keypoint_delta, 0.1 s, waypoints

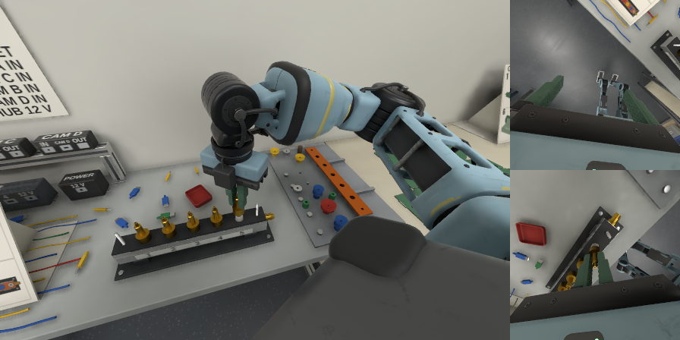R -36 315 277, 0 100 0, 91 0 -42, 11. L -399 149 -60, 0 100 0, 77 0 64, 110. Base. Head -40 40. Camera 440, 0 64 77, 100 0 0

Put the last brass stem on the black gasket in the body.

R501513500504500498495500502 L501500501 B500500500 E502500
